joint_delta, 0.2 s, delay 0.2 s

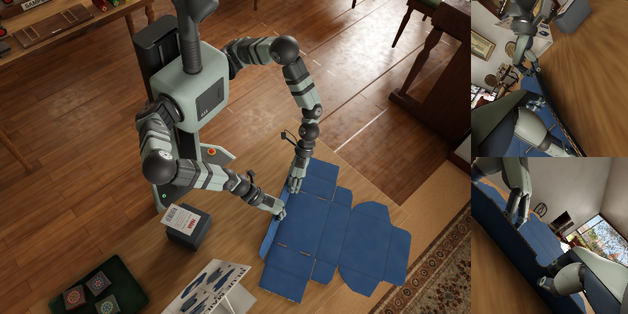R joints 126 35 36 117 16 28 -44, 550 -126 831, 25 10 -96, 90 35 27, 0, tips 13 31 105, 18 40 105, 3 41 104, -11 40 102. L joints 134 -8 3 100 -35 -9 -45, 506 26 821, 0 0 -100, -41 91 0, 81, tips 12 10 103, 17 -89 104, 3 -90 105, -11 -90 102. Torso joints 604. Base. Camera 770 -635 2017, -34 42 -84, 76 65 1

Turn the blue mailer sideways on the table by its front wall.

R496504498497466474453500t503528486i497482491m501497498r501496498 L519503495543499521488500t500500501i501500500m500500500 B500500500
